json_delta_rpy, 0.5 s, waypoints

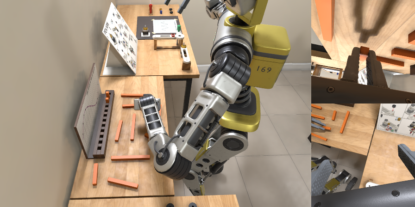R 335 -279 377, 41 41 -82, 71 -70 1, 110. L 358 69 39, 25 -66 -71, 94 35 1, 13. Base. Camera 101 781 769, 21 -69 -69, -96 -29 0

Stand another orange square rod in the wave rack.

{"right": {"position": {"x": 0.1, "y": 0.0, "z": 0.0}}, "left": {"position": {"x": 21.9, "y": 5.9, "z": 58.9}, "rotation": {"roll": 19.3, "pitch": -6.1, "yaw": -15.6}, "grip": 0.00}}
